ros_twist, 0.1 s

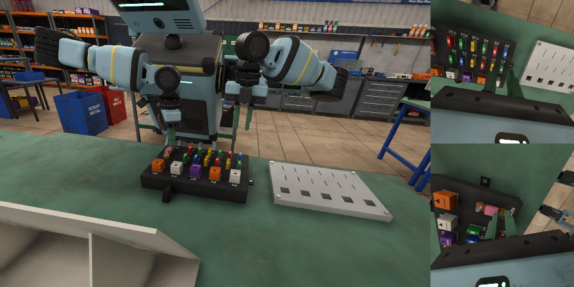R 346 62 78, 0 0 -100, -87 -50 0, 12. L 359 291 171, 0 0 -100, 0 100 0, 21. Base. Camera 905 290 371, -89 -12 -44, -16 98 6

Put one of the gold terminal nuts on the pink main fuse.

right_twist: {linear: {x: 0.000, y: 0.000, z: 0.000}, angular: {x: 0.00, y: 0.00, z: 0.00}}
right_gripper: {position: 0.009}
left_twist: {linear: {x: 0.000, y: 0.000, z: 0.000}, angular: {x: 0.00, y: 0.00, z: 0.00}}
left_gripper: {position: 0.020}
cmd_vel: {linear: {x: 0.000, y: 0.000}, angular: {z: 0.00}}
